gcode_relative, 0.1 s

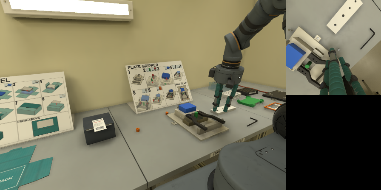R 393 -314 935, 14 -7 -99, -5 -100 7, 37. Base. Camera -21 238 1222, 88 -34 -34, -38 -93 -4

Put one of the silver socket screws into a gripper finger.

G91 G1 X-3.1 Y-6.4 Z-10.7 A0.9 B3.1 C7.4 S37.1
